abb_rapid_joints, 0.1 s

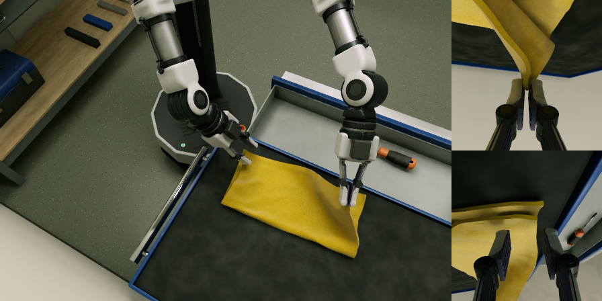R joints 123 -18 75 64 -38 -82, 697 13 1006, 26 51 -82, -78 61 14, 34. L joints 108 -1 37 41 -28 -52, 899 162 1078, 70 -32 -64, 42 91 0, 4. Torso joints 700. Camera 1087 -117 1766, -47 9 -88, 28 96 -5
T_ROB_R: MoveAbsJ [122.7,-17.9,74.8,63.8,-38.0,-81.7], vmax, fine, tool0;
T_ROB_R: g_MoveTo 33.5;
T_ROB_L: MoveAbsJ [107.8,-1.5,37.1,40.6,-28.4,-52.0], vmax, fine, tool0;
T_ROB_L: g_MoveTo 3.7;
Set_torso [699.7];

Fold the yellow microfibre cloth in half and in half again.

T_ROB_R: MoveAbsJ [121.8,-18.2,73.8,63.8,-37.7,-81.4], vmax, fine, tool0;
T_ROB_L: g_MoveTo 0.0;
